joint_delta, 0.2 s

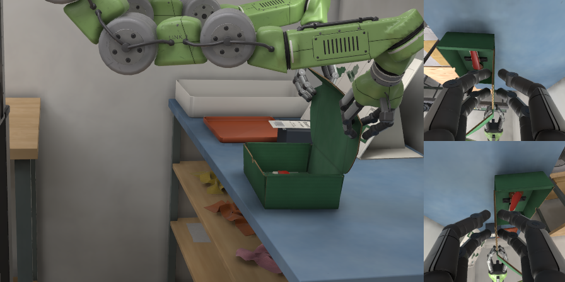R joints 10 44 41 16 87 -135 -128, 661 -150 191, -4 59 -81, -100 2 6, 10, tips 18 -13 146, 18 13 147, -18 12 147, -18 -14 147. L joints 11 48 31 24 162 141 -55, 661 160 192, -6 -59 -81, 100 -2 -6, 11, tips 19 13 147, 18 -14 147, -18 -14 147, -18 12 147. Torso joints 740. Base. Camera 162 -1470 531, 15 95 -27, 99 -14 5

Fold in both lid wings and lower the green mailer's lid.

R500500501500500500500491t500505500i500494500m500494500r500505500 L500500500500500500500492t500495500i500505500m500505500r500494500 B500500500
